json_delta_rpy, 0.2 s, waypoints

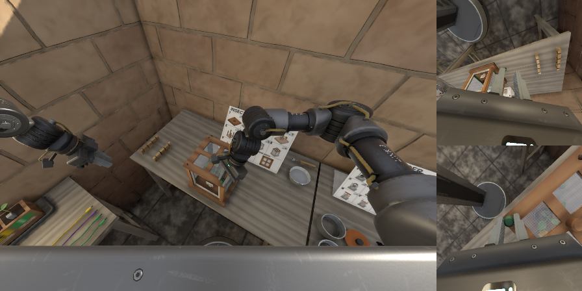R 380 -22 273, -19 32 -93, 87 50 0, 21. L 434 444 330, 13 -29 -95, 91 42 0, 20. Base. Head 0 52. Camera 125 0 830, 62 0 -79, 0 -100 0

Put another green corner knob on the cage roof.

{"right": {"position": {"x": 0.3, "y": 0.3, "z": -5.4}, "rotation": {"roll": 0.4, "pitch": -0.1, "yaw": 0.0}, "grip": 0.08}, "left": {"position": {"x": 0.3, "y": 0.2, "z": -0.5}}, "base": {"forward": 0.3, "left": 0.0, "turn_left": 0.0}}
